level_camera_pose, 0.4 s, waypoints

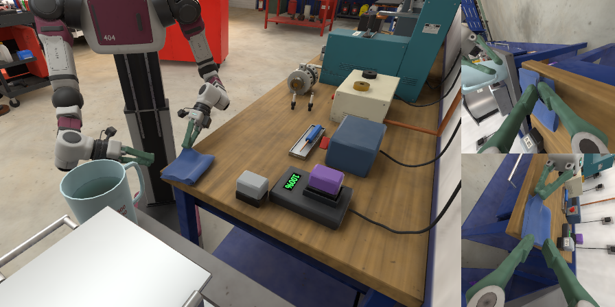R -252 506 656, 84 45 29, 54 -75 -38, 16. L -150 537 777, -34 62 -71, 16 78 60, 2. Camera 1453, 0 59 81, 100 0 0
R437627414584545529554425462016 L462634444466562429516578560002

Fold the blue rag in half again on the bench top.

L463634442466562429516578560000
